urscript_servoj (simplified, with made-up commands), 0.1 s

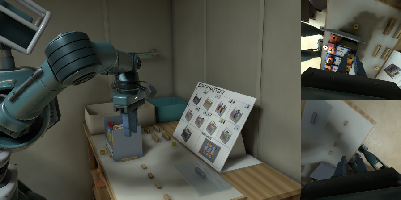R joints 138 50 -125 120 -61 81 104, 366 -209 1000, -2 1 -100, -71 -70 1, 28. L joints 107 41 -104 105 101 -85 -25, 446 165 930, 0 0 -100, 100 6 0, 20. Torso joints 323. Base. Camera 158 -999 1289, 32 92 -23, 94 -34 -5
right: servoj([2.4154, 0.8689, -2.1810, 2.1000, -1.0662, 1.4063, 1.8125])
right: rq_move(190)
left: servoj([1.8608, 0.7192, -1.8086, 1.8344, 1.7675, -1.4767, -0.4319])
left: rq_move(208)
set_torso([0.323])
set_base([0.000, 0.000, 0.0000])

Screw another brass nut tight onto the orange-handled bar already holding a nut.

right: servoj([2.4165, 0.8689, -2.1804, 2.0999, -1.0654, 1.4072, 1.8125])
left: servoj([1.8328, 0.7251, -1.7721, 1.8361, 1.7495, -1.4979, -0.8980])
left: rq_move(255)
set_base([0.000, 0.000, 0.0005])
